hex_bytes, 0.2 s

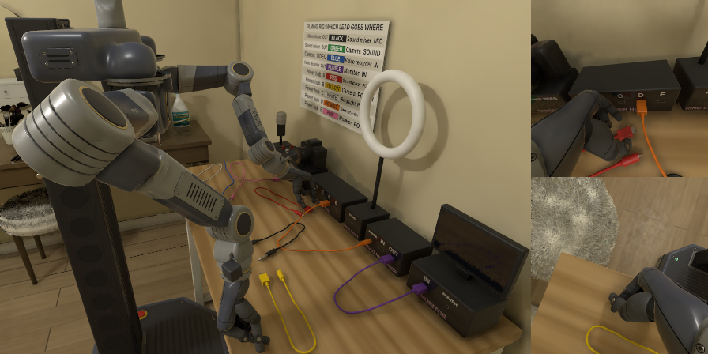R -3 542 422, 69 71 -16, -72 64 -25, 0, tips 30 55 118, 19 40 121, 6 45 63, -10 43 56, -22 42 51. L 146 534 943, 31 89 -33, -73 0 -68, 21, tips 15 -22 124, 15 -71 125, 6 -44 75, -10 -40 66, -21 -39 60. Base. Camera 567, 0 43 91, 100 0 0

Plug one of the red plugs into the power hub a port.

800800800800800800FFF8008008008008008008008008008008008008008008007BB8048768067FE7F3C8D800800800800800800800800800800800800800800800800800800
